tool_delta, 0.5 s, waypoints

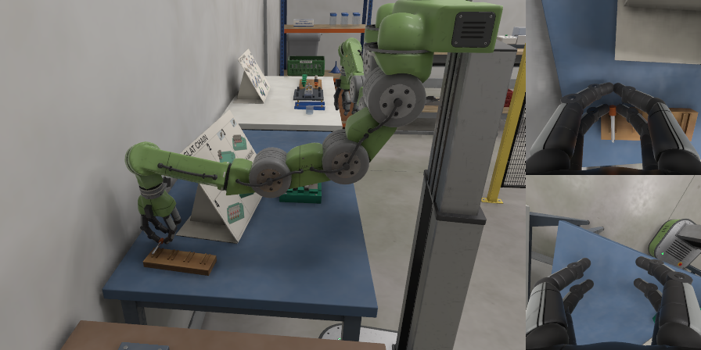R 351 507 1728, 0 100 0, 29 0 -96, 64, tips 18 -40 147, 18 40 147, -18 40 147, -18 -40 147. L -281 626 949, 4 98 19, 98 0 -22, 0, tips 18 6 146, 18 -7 146, -18 -13 147, -18 11 147. Base. Camera 672, -1 43 90, 100 2 0

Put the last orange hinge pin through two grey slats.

R500500500500500500501t500500500i500500500m500500500r500500500 L503501476500500500500t500498499i500503498m500506498r500493498 B500500500
